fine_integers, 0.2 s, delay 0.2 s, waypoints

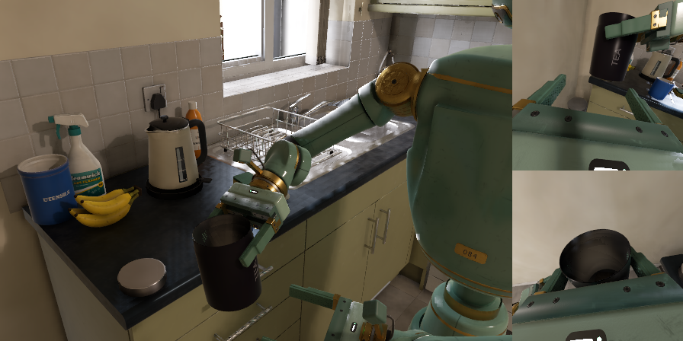R 582 -260 205, 91 13 -39, 10 -99 -11, 95. L 559 -144 121, 35 -94 0, -94 -35 0, 110. Camera 917 150 592, -64 -64 -43, -70 71 0
58170,-25982,20489,-25045,-325,-16415,9539,55918,-14402,12089,14676,-10194,14627,11000

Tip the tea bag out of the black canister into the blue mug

54653,-30651,20437,-25372,5986,-14853,8537,55163,-12552,12171,14583,-10076,14563,11000
